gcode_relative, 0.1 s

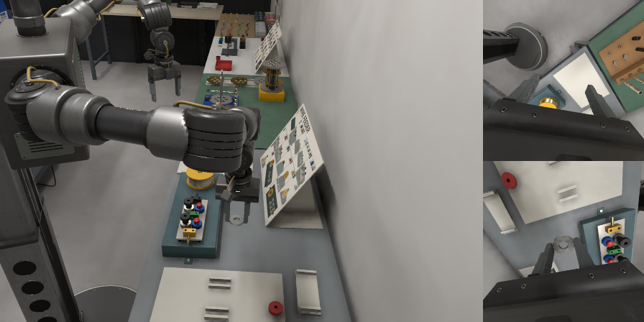R 477 -318 1030, 0 0 -100, -91 41 0, 39. L 399 294 1137, 0 0 -100, 95 32 0, 90. Camera 211 -1031 1705, 30 78 -54, 94 -33 4

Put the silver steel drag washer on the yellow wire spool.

T1 G91 G1 X-1.0 Y22.4 Z1.4 A0.0 B0.0 C0.0 S35.4
